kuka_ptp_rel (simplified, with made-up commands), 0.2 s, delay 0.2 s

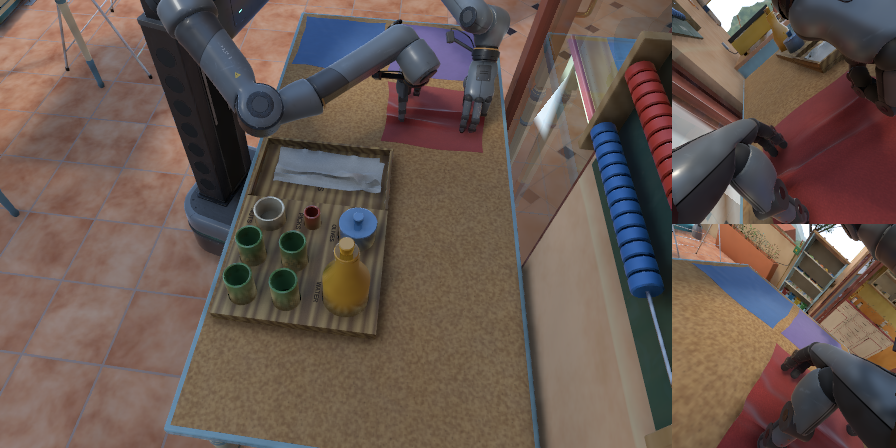R joints 48 32 -46 95 85 -77 -49, 522 14 28, 0 1 -100, -25 97 1, 87, tips 17 -5 124, 28 98 125, 6 98 124, -13 40 67. L joints 75 34 -78 60 114 -49 -48, 685 45 16, 1 0 -100, -26 97 -1, 79, tips 17 1 124, 28 -95 125, 6 -93 124, -13 -40 67. Torso joints 598. Base. Camera 736 -952 836, -22 54 -81, 92 39 0

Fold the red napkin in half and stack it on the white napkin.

R: PTP_REL {A1 0.02, A2 -0.01, A3 -0.03, A4 0.08, A5 -0.06, A6 0.01, A7 0.10}
L: PTP_REL {A1 -0.02, A2 0.16, A3 -0.01, A4 0.22, A5 0.01, A6 0.06, A7 0.04}
L: GRIP(61.0)
L: SET_thumb({thumb_x 1.0, thumb_y -5.0, thumb_z 0.0})
L: SET_index({index_x -0.5, index_y 5.6, index_z 0.1})
L: SET_middle({middle_x 0.0, middle_y 6.4, middle_z 0.0})
